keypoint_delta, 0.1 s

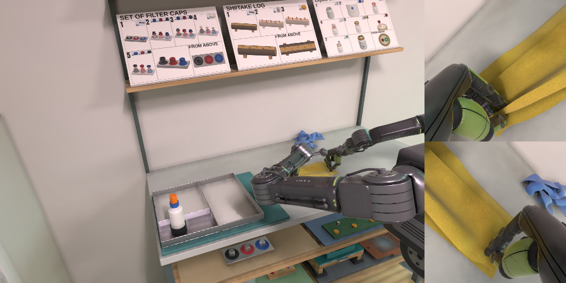R 501 684 1101, -3 100 3, -48 -4 87, 0, tips 12 48 120, 20 46 124, 6 56 122, -10 40 64, -21 39 58. L 299 683 1046, -1 100 6, 21 6 -98, 2, tips 15 -33 124, 24 -50 125, 2 -50 123, -9 -40 61, -21 -40 55. Base. Camera 699, -4 41 91, 100 9 0

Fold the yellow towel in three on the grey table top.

R501503501501500499501500499t506520490i498486493m500493497r500500498l501500497 L500504500498500503499501494t505465484i494518492m503512494r500500497l500500499 B500500500
